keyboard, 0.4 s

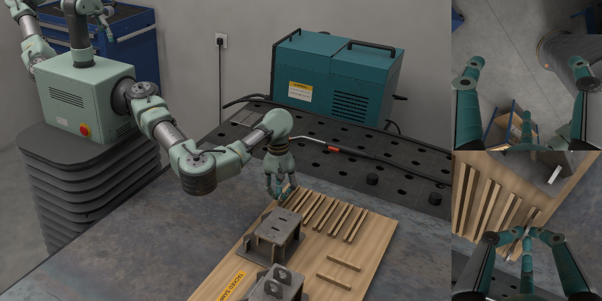R 163 844 1083, 9 99 -6, -84 10 53, 9, tips 0 -15 147, 9 6 148, -10 7 147. L -515 581 1761, 0 100 0, 85 0 -52, 142, tips 0 82 147, 71 -41 147, -71 -41 147. Base. Camera 911, 0 54 84, 100 0 0

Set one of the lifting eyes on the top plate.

R> d1 r29 s3 q3 x9 thumb 0 19 -11 index -17 -11 -16 middle 22 -14 -16
